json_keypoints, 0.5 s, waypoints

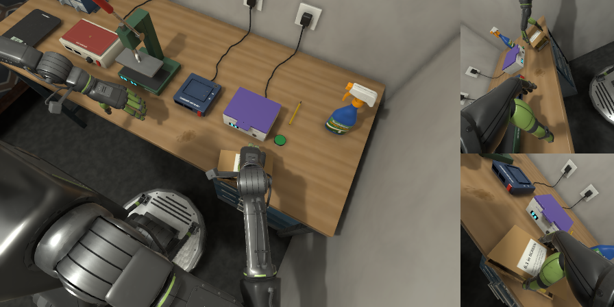R 383 -302 827, 1 0 -100, 93 37 1, 90, tips 15 -3 124, 20 105 124, 4 99 125, -13 101 122, -28 96 107. L 339 135 880, 6 2 -100, -34 94 0, 96, tips 15 12 123, 21 -106 124, 4 -107 125, -13 -107 122, -28 -104 102. Camera 143 -374 1545, 33 18 -93, 48 -88 0
{"right": {"points": [382.3, -302.3, 947.5, 332.1, -322.2, 827.1, 433.9, -281.4, 827.9], "thumb": [15.3, -2.8, 124.5], "index": [20.3, 104.9, 124.4], "middle": [3.8, 98.6, 125.0], "ring": [-12.6, 100.6, 121.7], "little": [-27.9, 96.0, 106.6]}, "left": {"points": [331.3, 131.9, 999.9, 319.4, 189.3, 880.2, 358.6, 80.1, 880.2], "thumb": [15.0, 12.2, 123.0], "index": [21.1, -105.8, 124.2], "middle": [3.9, -106.5, 125.2], "ring": [-12.5, -106.9, 121.5], "little": [-28.2, -104.4, 102.2]}}

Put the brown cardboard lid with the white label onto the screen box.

{"right": {"points": [378.2, -312.2, 933.4, 337.8, -321.3, 811.3, 425.2, -285.7, 816.3], "thumb": [13.5, 11.1, 125.5], "index": [20.0, 98.0, 126.5], "middle": [4.0, 94.2, 125.3], "ring": [-12.3, 98.1, 122.0], "little": [-28.2, 97.6, 106.4]}, "left": {"points": [331.6, 131.6, 999.6, 319.9, 189.0, 879.9, 359.0, 79.8, 879.9], "thumb": [15.0, 12.0, 123.1], "index": [21.1, -105.6, 124.2], "middle": [3.8, -106.8, 125.6]}}
